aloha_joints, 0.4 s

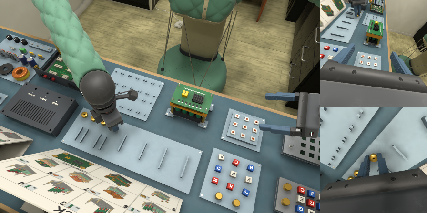R joints 110 24 -117 85 -70 73 -92, 881 -60 17, 0 0 -100, 57 82 0, 21. L joints 77 73 -71 101 148 -68 108, 728 373 137, 0 -91 -41, -100 0 0, 96. Torso joints 460. Base. Camera 1134 222 698, -47 -21 -86, -38 93 -1
[1.344, 1.278, -1.245, 1.759, 2.586, -1.195, 1.879, 0.88, 1.913, 0.416, -2.040, 1.475, -1.225, 1.282, -1.598, 0.19, 0.460, 0.000, 0.000, 0.000]

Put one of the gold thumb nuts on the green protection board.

[1.345, 1.278, -1.244, 1.759, 2.587, -1.196, 1.880, 0.88, 1.932, 0.423, -2.015, 1.469, -1.206, 1.317, -1.797, 0.13, 0.459, 0.000, 0.000, 0.000]
